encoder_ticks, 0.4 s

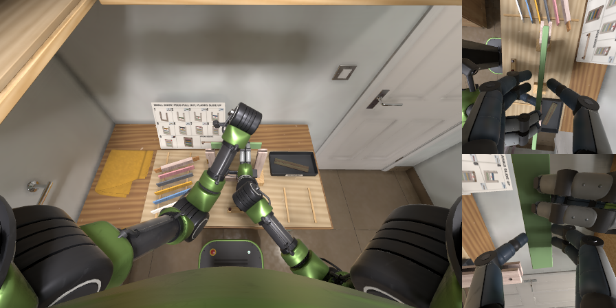R joints -41 -19 120 -35 -62 46, 503 -54 389, 100 0 2, -2 0 100, 34, tips 0 -25 144, 12 26 146, -12 26 146. L joints -35 19 108 -28 -98 -161, 509 3 403, -6 20 -98, 100 -1 -6, 24, tips 0 21 145, 12 -20 146, -12 -20 147. Torso joints 834. Base. Head 0 60. Camera 99 -1 1042, 49 0 -87, 0 -100 0
1586,1834,3408,1645,1340,2577,34,0,-25,144,12,26,146,-12,26,146,1645,2259,3278,1727,928,214,24,0,21,145,12,-20,146,-12,-20,147,834,0,0,2048,2048,2734

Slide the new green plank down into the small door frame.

1585,1834,3408,1645,1340,2577,19,0,-7,138,12,10,141,-12,9,140,1644,2257,3278,1727,931,217,14,0,16,146,12,-14,147,-12,-13,147,834,0,0,2048,2049,2734
